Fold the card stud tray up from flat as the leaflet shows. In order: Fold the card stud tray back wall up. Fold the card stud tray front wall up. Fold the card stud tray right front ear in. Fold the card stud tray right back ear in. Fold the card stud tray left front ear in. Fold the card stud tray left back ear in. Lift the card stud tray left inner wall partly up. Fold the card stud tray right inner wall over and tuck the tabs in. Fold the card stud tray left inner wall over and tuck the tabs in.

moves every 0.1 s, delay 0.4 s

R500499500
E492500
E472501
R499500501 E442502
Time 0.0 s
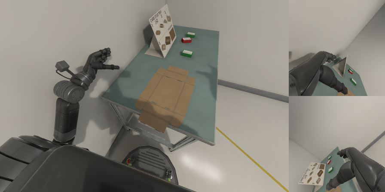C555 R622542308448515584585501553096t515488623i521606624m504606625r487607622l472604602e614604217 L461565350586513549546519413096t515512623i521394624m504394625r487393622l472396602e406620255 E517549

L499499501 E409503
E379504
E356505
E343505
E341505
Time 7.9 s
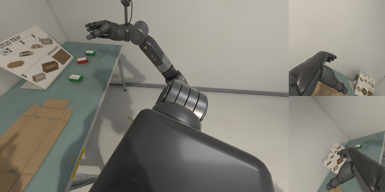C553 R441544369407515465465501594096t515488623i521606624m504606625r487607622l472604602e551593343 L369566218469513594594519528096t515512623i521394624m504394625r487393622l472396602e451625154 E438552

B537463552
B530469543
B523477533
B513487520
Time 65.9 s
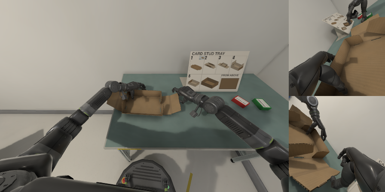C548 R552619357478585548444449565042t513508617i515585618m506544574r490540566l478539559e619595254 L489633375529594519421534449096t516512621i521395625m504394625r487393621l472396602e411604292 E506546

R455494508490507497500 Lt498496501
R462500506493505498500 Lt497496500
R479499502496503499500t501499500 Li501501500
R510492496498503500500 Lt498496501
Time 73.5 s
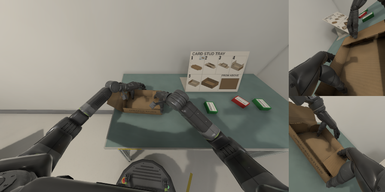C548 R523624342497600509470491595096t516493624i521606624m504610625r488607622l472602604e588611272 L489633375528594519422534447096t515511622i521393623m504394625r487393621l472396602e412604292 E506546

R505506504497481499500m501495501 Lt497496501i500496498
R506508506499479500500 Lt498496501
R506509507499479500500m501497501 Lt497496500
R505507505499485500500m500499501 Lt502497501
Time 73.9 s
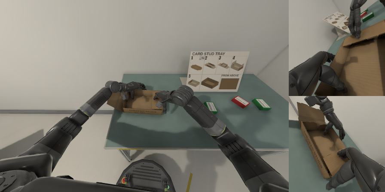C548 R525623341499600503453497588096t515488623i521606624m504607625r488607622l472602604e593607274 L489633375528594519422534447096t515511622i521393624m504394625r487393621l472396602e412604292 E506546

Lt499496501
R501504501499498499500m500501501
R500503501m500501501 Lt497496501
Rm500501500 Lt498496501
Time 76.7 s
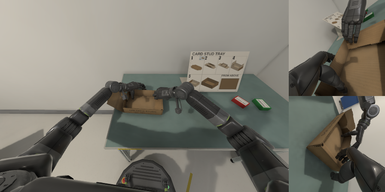C548 R531629361516583553402509517050t515519624i521583625m504586626r488580622l472582610e599598279 L489633375528594519422534447096t516511622i521392623m504394625r487393621l472396602e412604292 E506546

R499506503r500495500 Lt498496501
Rt500504499i500494500m500496500l500496500 Lt498496501
Rt500503500i500495500m500497500r500497500l500497500 Lt497496501
R501501501i500495500m500497500r500498500 Lt499496501
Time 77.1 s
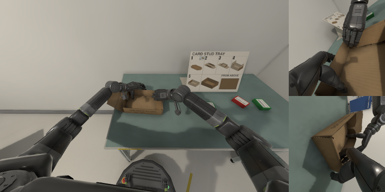C548 R530634364519574565402518507049t515519624i521581625m504586626r488580622l472582610e597599279 L489633375528594519422534447096t515511622i521393624m504394625r487393621l472396602e412604292 E506546

Rt500493501i501499500m500496500r500502500l500502500 Lt497496501
Rt500493501 Lt498496501i500496498
Rr500502500 Lt501497501
Rt502514500i500500501m500493501r499492501 Lt499496501
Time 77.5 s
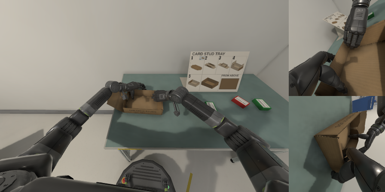C548 R530635365519573566402520507040t515524623i521577625m504581625r488575622l472577610e597599279 L489633375528594519422534447096t516511622i521393624m504394625r487393621l472396602e412604292 E506546

Rt502522497m499490499r499487497 Lt497496501
Rt502522497i500493501m500487496r499487497
Rt503521495i501486498m501487495r500488496 Lt499497501
Rt503521494m501488495r501488495 Lt498496501i501497498
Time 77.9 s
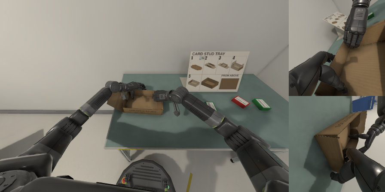C548 R530635365520573566402520507044t515518625i521578625m504577625r488577622l472579610e597599279 L489633375528594519422534447096t516511622i521392623m504394625r487393621l472396602e412604292 E506546

Rt502525491i501489498m501488495r502489495 Lt501497501
Rt501526491m501488495r502489494 Lt497496501
Rt500526490m501488495 Lt498496501
Rt499526490 Lt497496501
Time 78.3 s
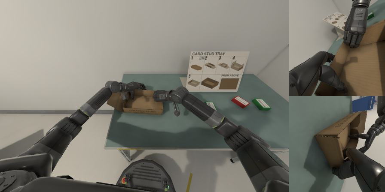C548 R530635365520573566402520507022t517535624i522576626m504569624r487561619l472579610e597599279 L489633375528594519422534447096t515511622i521392623m504394625r487393621l472396602e412604292 E506546

Rt499526489
Lt499497501
hold
Lt498496500
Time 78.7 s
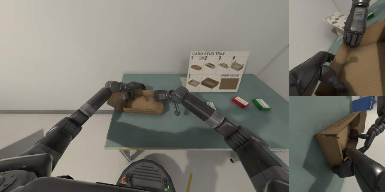C548 R530635365520572566402520507020t518536625i523574626m504567623r488557617l472579610e597599279 L489633375528594519422534447096t515511622i521392623m504394625r487393621l472396602e412604292 E506546

Rt496509497i498495499m500493501r501492498
Rt500525489i499494501m500491499r501489494 Lt497496501
Lt498496501
Lt502497501
L500513499t497497501
Rt500526489r502491495 Lt498497501
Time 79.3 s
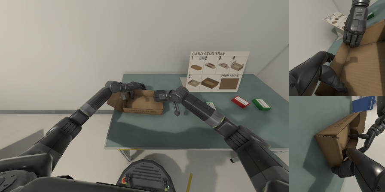C548 R530634365519572566402520506020t518535625i522573626m504566625r488556617l472579610e597599279 L489633375528594519422534447096t516511621i521392623m504394625r487393621l472396602e412604292 E506546

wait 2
Lt499497501
Lt498496501
Lt501497501
Lt497496501
hold
Lt498496501
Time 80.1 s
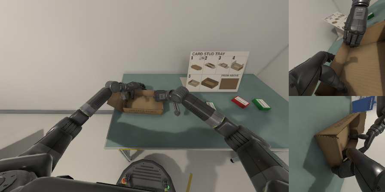C548 R530634365519572566402520506019t518535625i522573627m504566625r488556616l472579610e597599279 L489633375528594519422534447096t515511622i521392623m504394625r487393621l472396602e412604292 E506546

R501503501499501503500t500515495i500497500m500495499r501495497
R502503501500501510500t500501500i500499500m500499500r500499500 Lt502497501
R503503501500501511500t500499500i500501500m500501500r500501500l500501500 Lt499496501
R501502501500501501500t500499500i500502500m500502500r500501500l500502500
R500502502499500491500t501499500i500503500m500503500r500501500l500503500 Lt497496500
R498501502499500485500t500497500i500503500m500503500r500501500l500503500 Lt498496501
R498500502499500487500t499489499i500504498m500508499r500511502l500508500 Lt497496501
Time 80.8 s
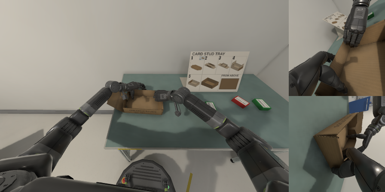C548 R530635365513574566401512506021t518534625i522573628m504566625r487557617l472579610e598599278 L489633375528594519422534447096t516511622i521392623m504394625r487393621l472396602e412604292 E506546

R498501501499501492500t498484499i499506497m500513499r500518504l501509499
R500501501i499505497m500509500l501505499 Lt501497501
R500501501t498493500i500502499m500502501r500507502l500503499 Lt497496501
Rt499498500m500497501l500501500
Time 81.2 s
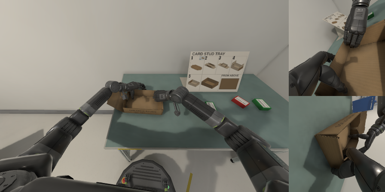C548 R530635365521572566403523506028t518532625i522577627m504570625r487560617l472583610e597599279 L489633375528594519422534447096t516511622i521392623m504394625r487393621l472396602e412604292 E506546

Rt500507500i501499501m500495500r500494501l500499500 Lt497496501
Rt500515501m500494502r498494502 Lt498496501
Rt503527495m500487497r499487497 Lt497496500
Rt504529491i500492501m500487496r500487496 Lt502497501
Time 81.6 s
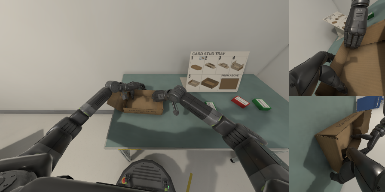C548 R530635365525571565404527507049t516517625i521582624m504580625r487577621l472591609e595598281 L489633375528594519422534447096t516512622i521392623m504394625r487393621l472396602e412604292 E506546

Rt505528489i502494502m501487496r501488496 Lt498496501
Rt504527487i502487498m501488495r502488495 Lt497496501
Rt503528486i503486498r502489494
Ri502487498r501489494 Lt499496501
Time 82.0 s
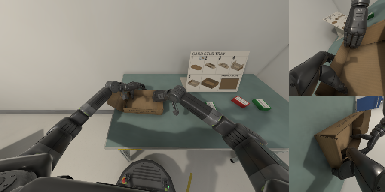C548 R530635365525571565404527507026t517535624i521581625m504571625r486566620l472589609e595598281 L489633375528594519422534447096t516511622i521392623m504394625r487393621l472396602e412604292 E506546

Ri501490499 Lt497496501
Ri500493499 Lt501496501
Lt497496501
Ri500494499 Lt498496501
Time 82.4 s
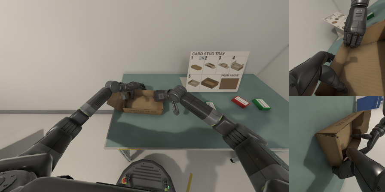C548 R530634365525571566404527507018t519538623i524574626m504567623r488557617l472590609e595598281 L489633375528594519422534447096t516512622i521392623m504394625r487393621l472396602e412604292 E506546

Lt497496501
Lt499496501
Lt497496501
Lt498496501
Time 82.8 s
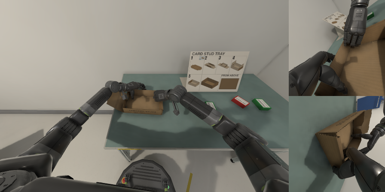C548 R530635365525571565404528507013t518540622i525571626m504564622r487556616l472589609e595598281 L489633375528594519422534447096t516512622i521392623m504394625r487393621l472396602e412604292 E506546

Lt501496501i501496498
Rt498505500i497494500m500491498r502489494 Lt498496501
Rt499511498m500488494 Lt497496501
Ri498496500m500490494r502491494
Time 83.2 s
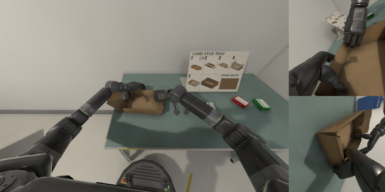C548 R530635365525571565404528507012t518540622i525570626m504564622r487556616l472589609e595598281 L489633375528594519422534447096t515512622i521392623m504394625r487393621l472396602e412604292 E506546

Ri499499501m501494496r501494496 Lt499496501
Rt500515496i499499501m501496498 Lt497496501i500497498
Rt500514496i498496500 Lt501497501
Ri499495499m500496498 Lt497496501
Lt498496501
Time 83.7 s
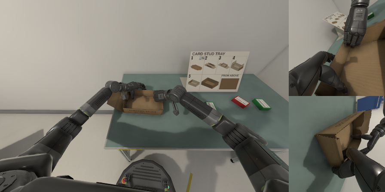C548 R530635365525571565404528507012t517536625i522566626m503559620r488552614l472589609e595598281 L489633375528594519422534447096t516511622i521392623m504394625r487393621l472396602e412604292 E506546

Lt497496501i501497498
Rt500513496m500495497r501494496
Rt499512497i499495499m501494496r501493495 Lt499496501
Rt499511498m501493497r501492495
Ri499495500 Lt498496500
Rt499510497i501497499m500493500r502492496
Rt502525489i501487496m501489493r502490493 Lt497496501
Rr502491493 Lt499497501
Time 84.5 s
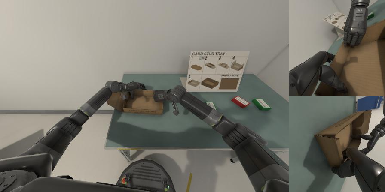C548 R530635365525571565404528507011t517535625i521565627m504558619r488551613l472590609e595598281 L489633375528594519422534447096t516511622i521392623m504394625r487393621l472396602e412604292 E506546

Ri500489497m501491493
Rt501523491i500493498 Li500497498
Rm500493496r501493495 Lt499496501i500497498
Rm500493495 Lt498496501
